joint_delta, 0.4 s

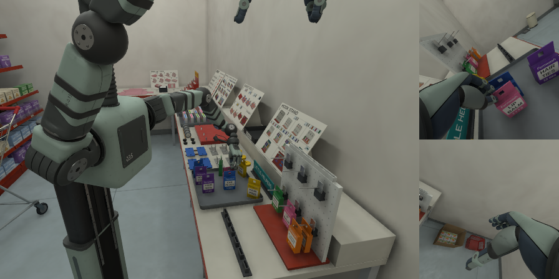R joints 154 -2 0 25 29 -93 -27, 526 -210 1554, 0 0 -100, 100 0 0, 81, tips 13 -10 103, 18 89 104, 3 89 105, -11 90 102. L joints 105 66 -16 63 -63 -50 -69, 344 491 923, -9 -26 -96, -64 75 -14, 0, tips 12 -36 104, 20 -45 105, 5 -46 105, -8 -34 52. Torso joints 841. Base. Camera 545 -596 1523, -26 89 -38, 96 28 0

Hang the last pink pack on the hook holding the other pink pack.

R501501500501501501499500 L700439282576422514561500t501492497i499505498m500504498r500499497 B500500500
